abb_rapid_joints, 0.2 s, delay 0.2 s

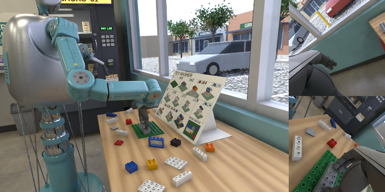R joints -13 41 23 86 84 -80 -90, 299 -454 40, 2 2 -100, 44 90 3, 48, tips 16 15 123, 21 78 125, 4 78 125. L joints 18 -6 -27 137 -18 -115 15, 395 105 242, 0 0 -100, -100 0 0, 96, tips 15 12 123, 21 -106 124, 4 -106 125. Torso joints 319. Base. Camera -249 -1079 385, 65 72 -24, 73 -68 -7
T_ROB_R: MoveAbsJ [-13.4,41.4,23.0,86.5,84.3,-80.3,-89.6], vmax, fine, tool0;
T_ROB_R: g_MoveTo 47.6;
T_ROB_R: Set_thumb [15.5,15.4,123.2];
T_ROB_R: Set_index [21.2,78.0,125.0];
T_ROB_R: Set_middle [4.3,78.2,125.1];
T_ROB_L: MoveAbsJ [18.1,-6.3,-27.2,136.9,-18.3,-115.1,14.7], vmax, fine, tool0;
T_ROB_L: g_MoveTo 96.0;
T_ROB_L: Set_thumb [15.2,12.0,123.1];
T_ROB_L: Set_index [21.2,-105.7,124.2];
T_ROB_L: Set_middle [4.1,-106.2,125.3];
Set_torso [318.9];
Set_base [0.0,0.0,0.0];

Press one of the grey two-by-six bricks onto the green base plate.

T_ROB_R: MoveAbsJ [-13.0,40.9,22.3,85.1,84.4,-79.8,-90.9], vmax, fine, tool0;
T_ROB_R: g_MoveTo 53.2;
T_ROB_R: Set_thumb [14.4,13.2,124.1];
T_ROB_R: Set_index [21.3,82.3,125.7];
T_ROB_R: Set_middle [4.3,82.3,126.6];
T_ROB_L: MoveAbsJ [18.5,-6.5,-27.3,136.7,-18.5,-115.3,14.7], vmax, fine, tool0;
Set_base [0.0,-0.1,0.0];
